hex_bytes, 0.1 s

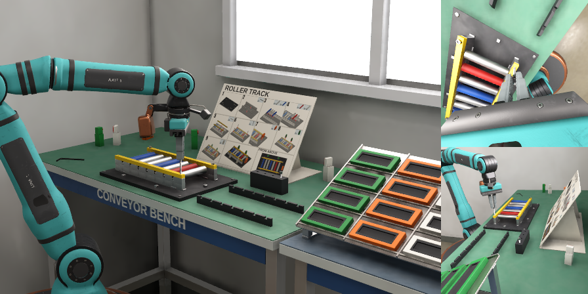R -127 564 2063, 0 100 0, -7 0 -100, 9. Base. Camera 1508, 0 25 97, 100 1 0

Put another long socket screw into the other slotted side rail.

8057FF808800800800FEE800800800
